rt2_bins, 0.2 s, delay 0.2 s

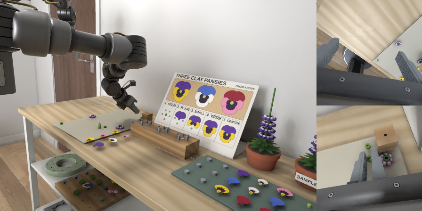R 687 -182 63, 72 -13 -68, -18 -98 0, 11. L 583 215 315, 0 0 -100, 34 -94 0, 110. Base. Camera -183 -893 399, 81 53 -26, 56 -82 6

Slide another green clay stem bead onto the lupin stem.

0 121 97 145 128 128 125 237 128 128 128 128 128 128 0 128 128 128
